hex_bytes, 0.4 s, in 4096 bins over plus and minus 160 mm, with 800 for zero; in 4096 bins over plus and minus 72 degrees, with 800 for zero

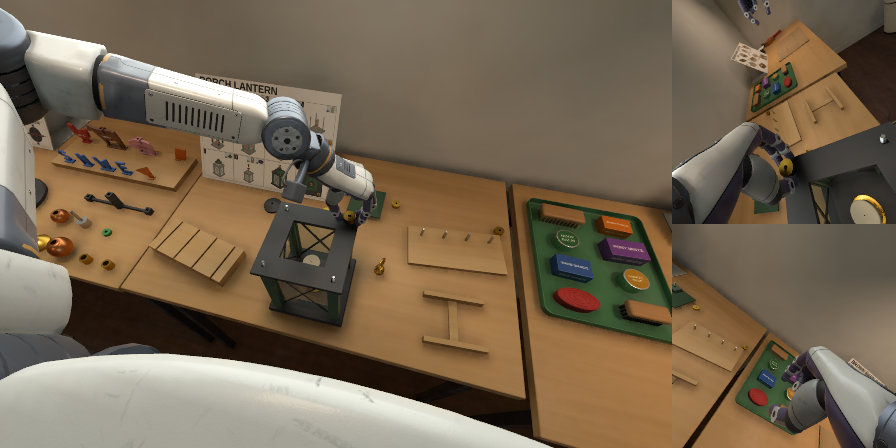R 482 347 187, 0 100 0, 26 0 97, 22, tips 15 21 124, 15 73 125, 6 43 74, -10 40 66, -21 40 59. L 28 469 347, -1 100 0, -100 -1 1, 20, tips 14 -27 124, 25 -63 126, 6 -61 124, -10 -43 56, -22 -42 51. Base. Head 14 55. Camera 1453, 0 82 57, 100 0 0

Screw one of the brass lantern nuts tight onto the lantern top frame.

800800800800800800C5280080080080080080080080080080080080080080080080D8027FB8007FDBD3D478008008007FA80C7F57FE80D803800800800800800800800800800800800
